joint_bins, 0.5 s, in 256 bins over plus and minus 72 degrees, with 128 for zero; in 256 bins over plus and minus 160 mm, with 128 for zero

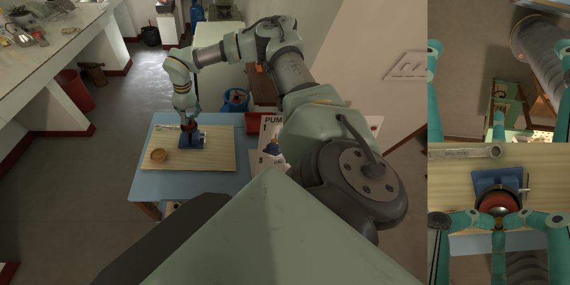R joints 97 46 -114 91 -110 85 7, 529 -300 162, 0 -1 -100, -98 -21 0, 12, tips 0 -14 131, 12 7 132, -12 7 131. L joints 126 47 -101 110 -102 119 -68, 420 231 428, 0 0 -100, 0 -100 0, 142, tips 0 82 147, 71 -41 147, -71 -41 147. Torso joints 499. Base. Head -41 53. Camera 82 -49 666, 45 -40 -80, -66 -75 0

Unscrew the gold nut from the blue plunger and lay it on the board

132 127 121 129 133 122 27 0 128 128 128 128 128 128 128 128 128 128 128 128 128 128 128 128 255 128 128 128 128 128 128 128 128 128 128 128 128 128 128 128
